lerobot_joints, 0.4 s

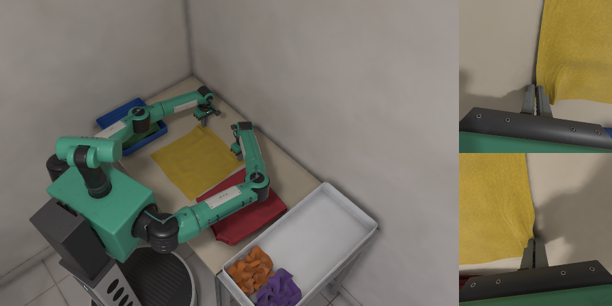R joints 83 26 -95 67 -88 82 -32, 706 -180 13, -10 3 -99, 95 -30 -10, 2. L joints 82 -1 -92 21 -91 87 95, 796 105 15, -9 3 -100, -95 30 10, 5. Torso joints 598. Base. Camera -299 -758 1543, 52 33 -79, 54 -84 0
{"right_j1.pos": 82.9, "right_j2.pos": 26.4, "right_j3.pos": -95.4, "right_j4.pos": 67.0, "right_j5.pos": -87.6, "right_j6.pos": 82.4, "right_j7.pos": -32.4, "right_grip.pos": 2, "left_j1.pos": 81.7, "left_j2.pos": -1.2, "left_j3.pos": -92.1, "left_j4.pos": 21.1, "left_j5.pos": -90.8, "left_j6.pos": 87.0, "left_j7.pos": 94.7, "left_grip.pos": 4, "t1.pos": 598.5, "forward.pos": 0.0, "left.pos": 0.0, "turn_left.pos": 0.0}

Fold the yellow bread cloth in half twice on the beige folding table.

{"right_j1.pos": 82.6, "right_j2.pos": 26.3, "right_j3.pos": -95.5, "right_j4.pos": 66.7, "right_j5.pos": -87.6, "right_j6.pos": 82.3, "right_j7.pos": -32.5, "right_grip.pos": 1, "left_j1.pos": 81.6, "left_j2.pos": -1.6, "left_j3.pos": -92.2, "left_j4.pos": 20.3, "left_j5.pos": -90.8, "left_j6.pos": 86.9, "left_j7.pos": 94.3, "left_grip.pos": 0, "t1.pos": 597.9, "forward.pos": 0.0, "left.pos": 0.0, "turn_left.pos": 0.0}
